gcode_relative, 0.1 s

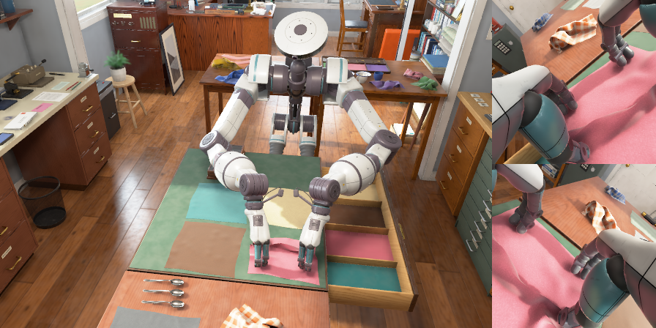R 1005 -76 820, 0 0 -100, 98 18 0, 66, tips 21 12 153, 30 98 155, 6 98 154. L 998 86 820, 0 0 -100, -98 17 0, 63, tips 22 -14 153, 30 -98 154, 6 -98 154. Base. Camera 1984 13 1849, -83 -12 -55, -14 99 0

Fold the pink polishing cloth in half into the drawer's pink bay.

T1 G91 G1 X0.0 Y0.0 Z0.0 A0.0 B0.0 C0.0 S65.0
T1 M100 (thumb) 0.8 11.0 0.2
T1 M100 (index) 0.0 -3.4 0.0
T1 M100 (middle) 0.1 -2.3 0.0
T2 G91 G1 X0.0 Y0.0 Z0.0 A0.0 B0.0 C0.0 S68.4
T2 M100 (thumb) -0.9 -1.3 0.0
